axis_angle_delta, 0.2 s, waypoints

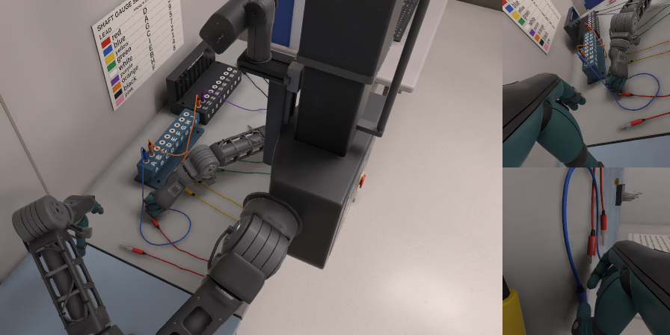R 479 37 10, 78 14 -62, -17 99 0, 12, tips 17 28 107, 18 66 108, 6 43 74, -10 40 66. L 444 287 225, 0 0 -100, -34 94 0, 96, tips 15 12 123, 21 -106 124, 4 -106 125, -13 -107 122. Base. Camera -126 666 1148, 26 -60 -76, -90 -43 3

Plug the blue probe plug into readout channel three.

right position: 0.0 0.0 -0.7; gripper: 1.1; thumb: 0.0 0.0 0.0; middle: 0.0 0.0 0.1; ring: 0.0 0.0 0.0
